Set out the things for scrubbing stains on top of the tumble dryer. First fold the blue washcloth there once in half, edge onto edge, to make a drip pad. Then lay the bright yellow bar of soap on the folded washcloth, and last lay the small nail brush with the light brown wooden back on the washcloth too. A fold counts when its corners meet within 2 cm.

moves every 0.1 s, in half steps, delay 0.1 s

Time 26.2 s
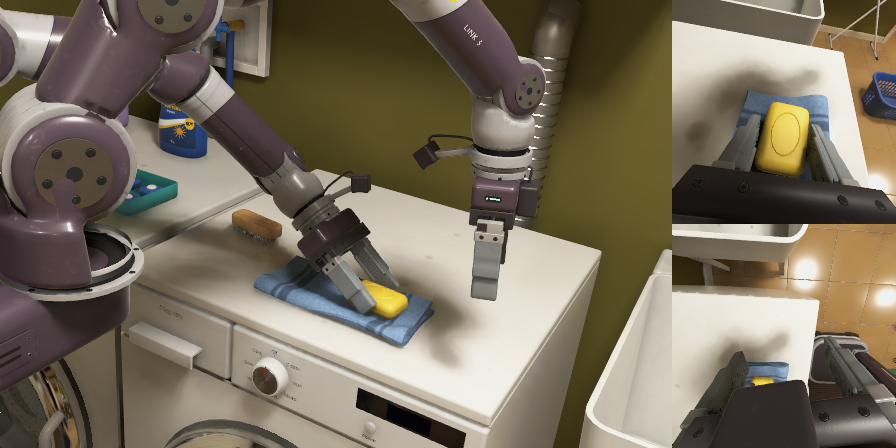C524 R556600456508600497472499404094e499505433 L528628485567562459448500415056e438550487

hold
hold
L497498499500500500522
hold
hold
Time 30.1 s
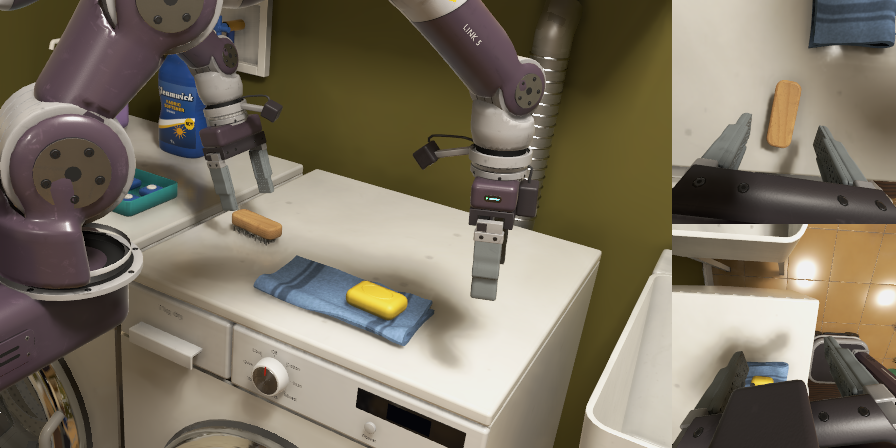C524 R556600456508600497472499404094e499505433 L475620543529595489440509421075e417525508

L514546493
L511538494
L503522497
hold
L497498499
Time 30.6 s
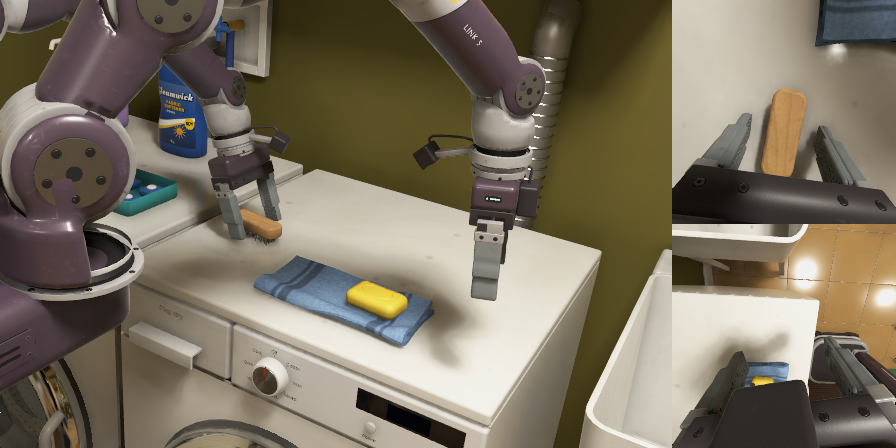C524 R556600456508600497472499404094e499505433 L479630541529595489440509421075e421535509

hold
L497498499500500500460
L497498499500500500460
L497498499500500500460
L497498499500500500463
hold
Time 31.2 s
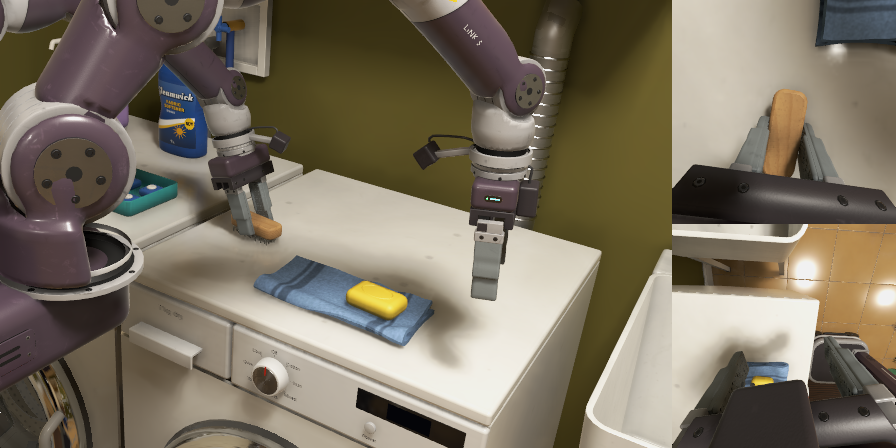C524 R556600456508600497472499404094e499505433 L479630541529595489440509421035e421535509

hold
L497464499
L500430494
L512416473500498500500
L527424449500496500500
L542450426500494500500
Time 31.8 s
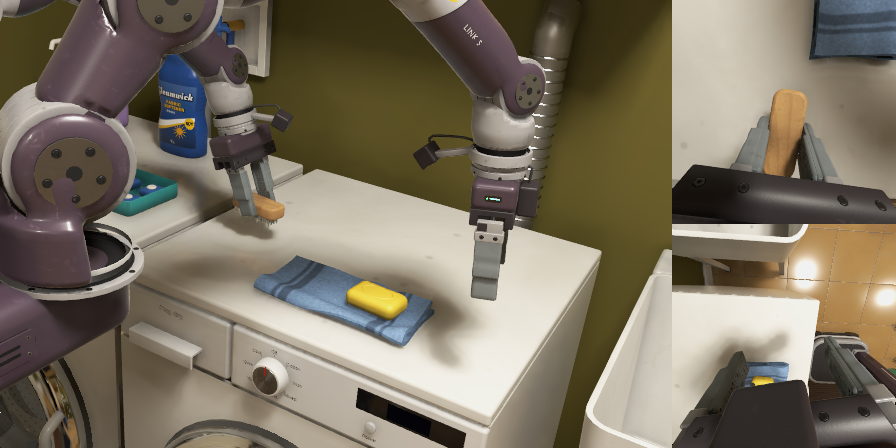C524 R556600456508600497472499404094e499505433 L480619539530595490440510420035e420526506

L552480410498492501500
L555496407498492501500
L555496407499492498500
L552498406499492498500
L549504409500492500500
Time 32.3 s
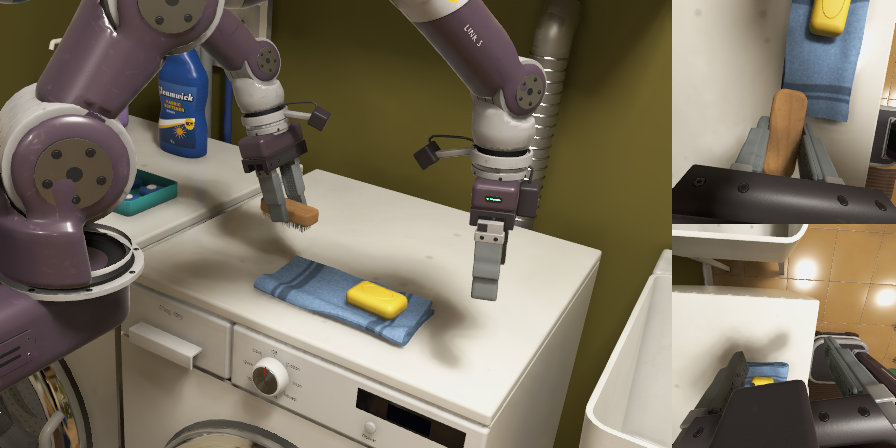C524 R556600456508600497472499404094e499505433 L494613516530595492446510416035e427519492

L538526432500494500500
L524548458
L509552482
L499546496
L496534501
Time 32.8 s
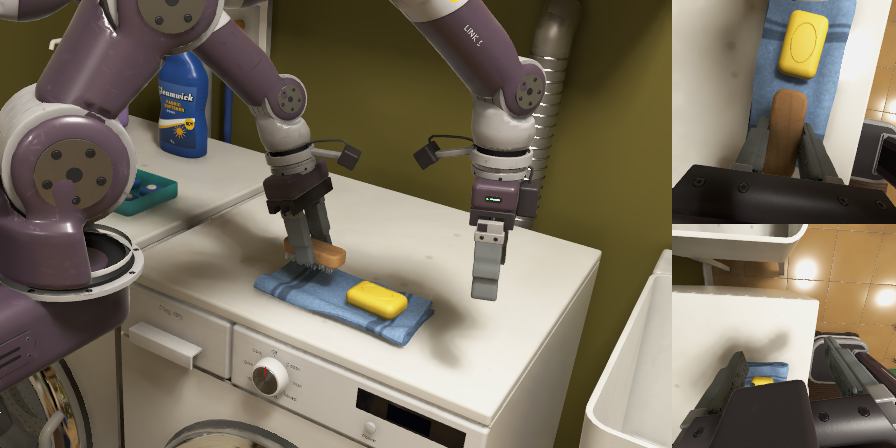C524 R556600456508600497472499404094e499505433 L503622501529595493450509414035e434526484

L496526501
L497512499
hold
hold
hold
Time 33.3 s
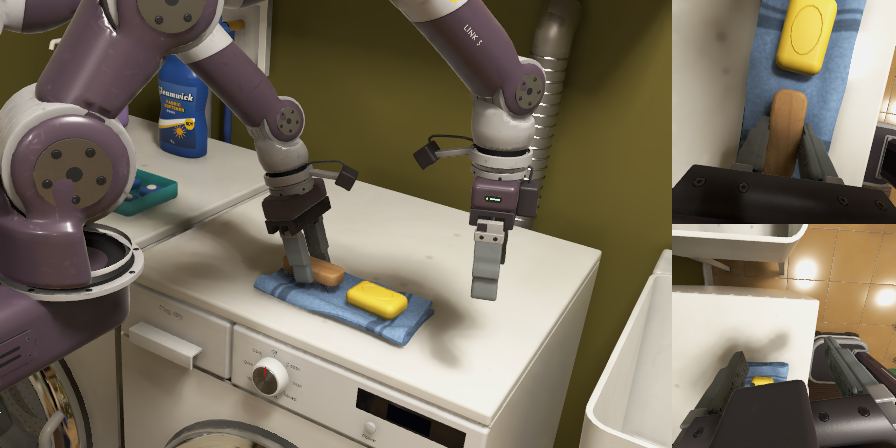C524 R556600456508600497472499404094e499505433 L503628501530595493450510414035e435530484

L496500501499500498522
hold
L497498499
hold
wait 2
L492468501500500500536
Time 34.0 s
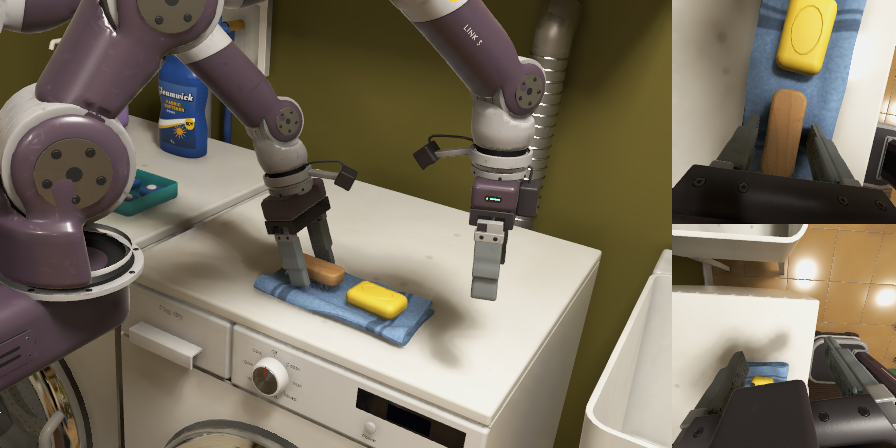C524 R556600456508600497472499404094e499505433 L503628501531595493450510414057e435530484

L485436501
L481416500
L477412500
L466410495
L458414489
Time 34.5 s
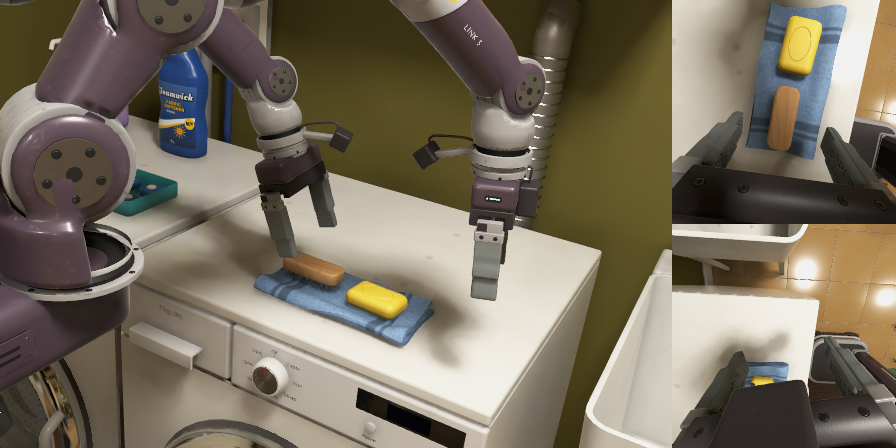C524 R556600456508600497472499404094e499505433 L500612501531595493450510414093e430517483

L459428486
L466446488
L481470494
hold
L497496499
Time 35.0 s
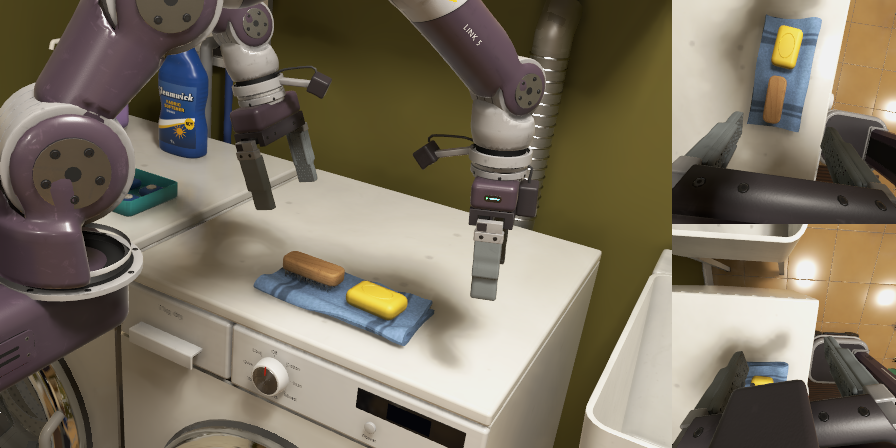C524 R556600456508600497472499404094e499505433 L492596498531595493450510414093e421503480

hold
hold
hold
hold
hold
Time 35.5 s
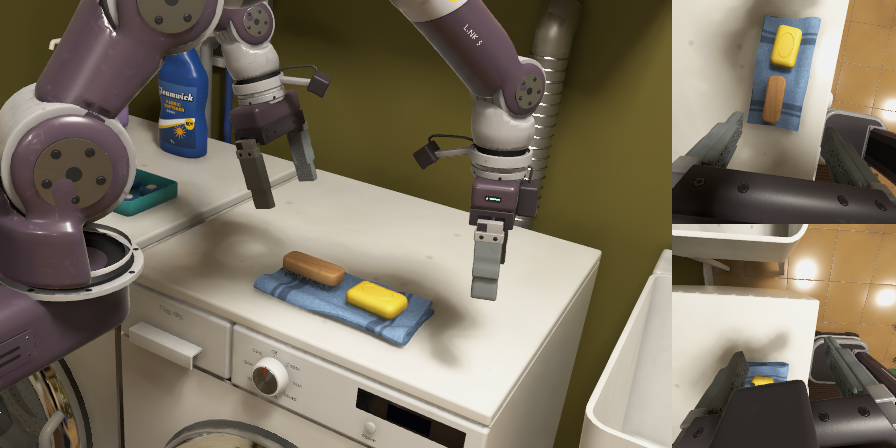C524 R556600456508600497472499404094e499505433 L492596498530595493450510414093e421502480

hold
hold
hold
hold
hold
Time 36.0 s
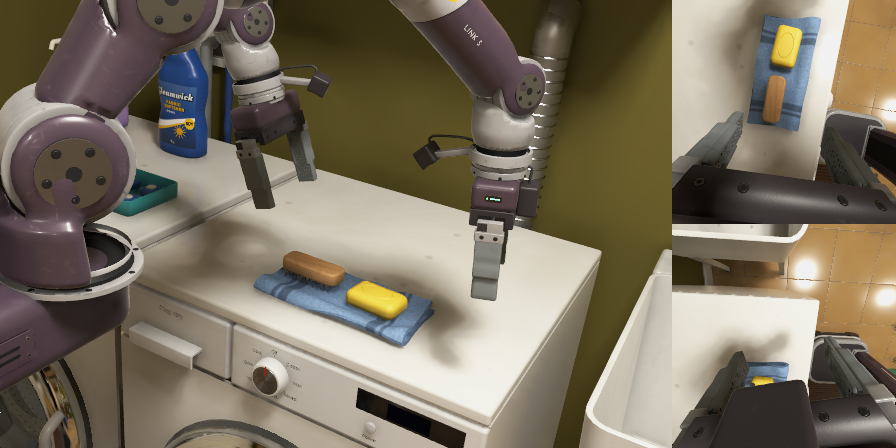C524 R556600456508600497472499404094e499505433 L492596498530595493450510414093e421503480

hold
hold
hold
hold
hold
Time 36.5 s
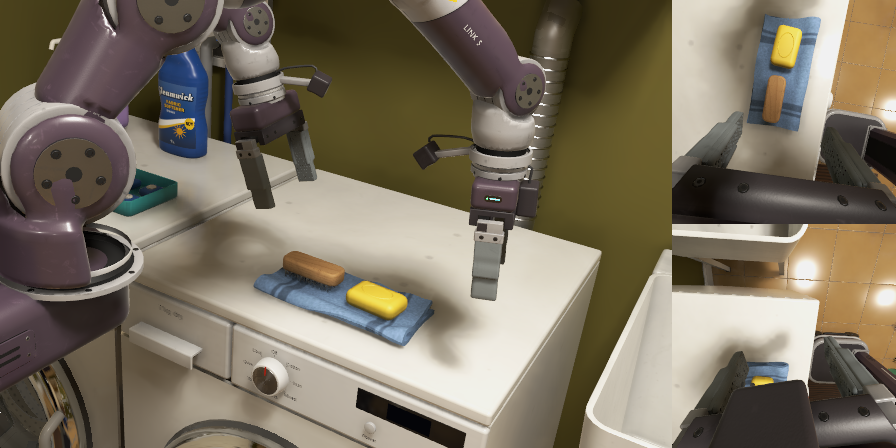C524 R556600456508600497472499404094e499505433 L492596498530595493450510414093e421503480

done
